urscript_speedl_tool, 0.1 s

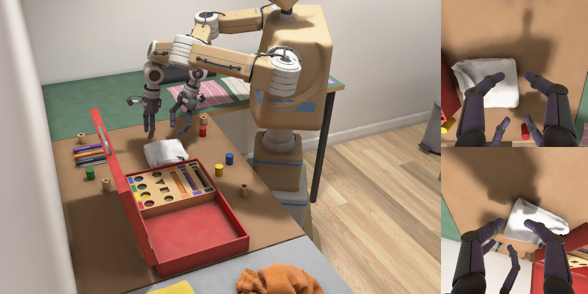R -155 828 1386, -36 93 -13, 64 14 -76, 34, tips 0 -26 146, 0 25 146. L -257 824 1345, -15 99 -7, -37 1 93, 34, tips 0 26 146, 0 -25 147. Base. Camera 905, 1 55 83, 100 -1 0

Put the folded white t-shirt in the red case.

speedl(in_tool([-0.015, 0.000, 0.013, -0.05, 0.04, 0.64]), a=5) # right
rq_move(186) # right
set_thumb([0.000, 0.000, 0.000]) # right
set_index([0.000, 0.000, 0.000]) # right
speedl(in_tool([0.001, -0.014, 0.018, 0.02, 0.01, -0.07]), a=5) # left
rq_move(186) # left
set_thumb([0.000, 0.000, 0.000]) # left
set_index([0.000, 0.000, 0.000]) # left
set_base([0.000, 0.000, 0.00])
